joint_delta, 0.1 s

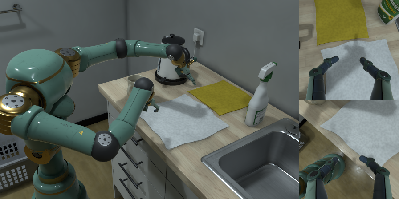R joints 76 4 -71 92 77 -77 83, 359 163 1041, 0 50 -86, 100 -1 0, 35, tips 0 -23 96, 0 22 97. L joints 80 65 -69 86 59 -77 141, 495 397 1060, 46 28 -84, 52 -85 0, 35, tips 0 23 97, 0 -22 97. Torso joints 430. Camera 558 -751 1695, -18 82 -54, 98 22 1

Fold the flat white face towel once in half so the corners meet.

R479486474525393538670501t500500500i500501501 L482456487444436533549501t500500500i500500500
